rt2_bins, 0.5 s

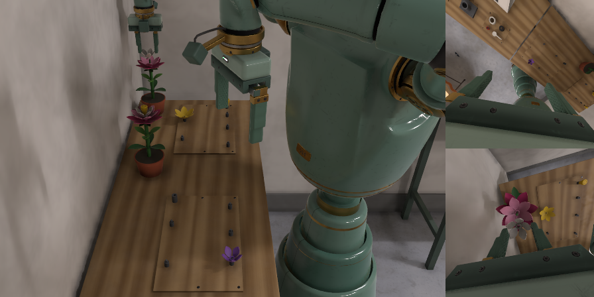R 321 -724 259, -1 0 -100, -90 44 1, 47. L 436 180 487, 0 0 -100, 0 -100 0, 110. Base. Camera 736 739 858, -36 -74 -56, -90 43 1

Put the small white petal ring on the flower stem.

0 120 114 118 129 126 128 163 128 128 128 128 128 128 0 128 128 128
